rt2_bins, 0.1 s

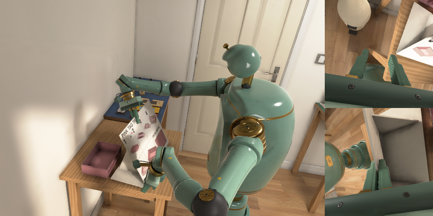R 531 -72 246, -44 38 -81, 86 -8 -50, 3. L 412 240 142, 34 -20 -92, 0 -98 21, 40. Base. Camera 291 999 910, 10 -88 -46, -98 -15 9

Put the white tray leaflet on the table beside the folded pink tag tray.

0 128 128 128 128 128 128 254 128 128 128 128 128 128 163 128 128 128
